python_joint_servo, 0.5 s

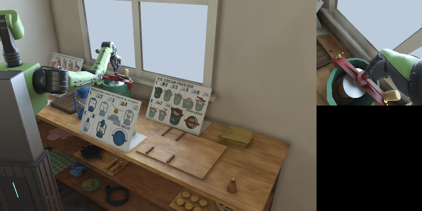R joints 67 7 52 -82 5, 759 -238 298, 0 0 -100, 98 -18 0, 0, tips 14 53 120, 22 47 124, 5 41 120, -10 44 55. Torso joints 705. Base. Camera -967 -758 918, 88 11 -46, 12 -99 -2
arm.servo_j([1.168, 0.121, 0.901, -1.429, 0.085])
arm.gripper.move(0.000)
arm.move_thumb(0.014, 0.053, 0.120)
arm.move_index(0.022, 0.047, 0.124)
arm.move_middle(0.005, 0.041, 0.120)
arm.move_ring(-0.010, 0.044, 0.055)
torso.move(0.705)
base.move(0.000, 0.000, 0.000)

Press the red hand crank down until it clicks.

arm.servo_j([1.240, 0.123, 0.882, -1.481, 0.069])
arm.move_thumb(0.019, 0.074, 0.107)
arm.move_index(0.019, 0.034, 0.117)
arm.move_middle(0.005, 0.034, 0.116)
